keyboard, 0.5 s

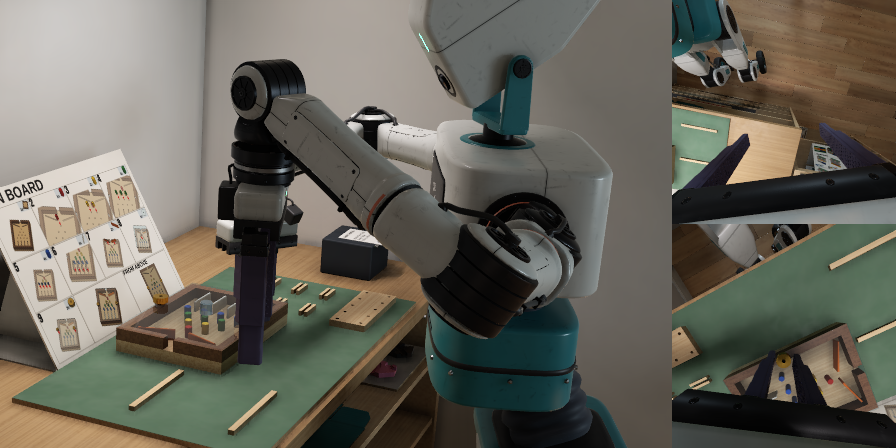R -95 663 1754, -1 100 0, -83 0 -56, 32. L -57 444 1134, 0 100 0, -2 0 -100, 128. Base. Camera 733, 2 27 96, 100 -7 0

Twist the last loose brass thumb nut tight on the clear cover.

R> q58
